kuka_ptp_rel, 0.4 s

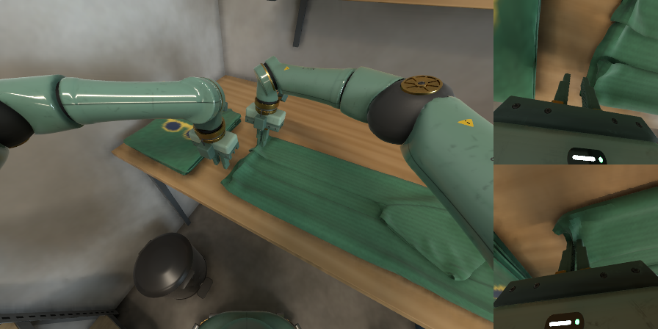R joints 111 3 -108 48 -100 97 -139, 652 -51 24, -7 4 -100, -47 -88 0, 5. L joints 112 26 -99 102 116 -93 76, 543 74 44, 11 -6 -99, -46 -89 0, 22. Torso joints 168. Base. Head 0 50. Camera 225 0 414, 64 0 -77, 0 -100 0

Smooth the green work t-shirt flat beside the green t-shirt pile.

R: GRIP(5.0)
L: PTP_REL {A1 1.02, A2 -2.83, A3 -0.15, A4 0.29, A5 0.80, A6 -0.09, A7 3.04}
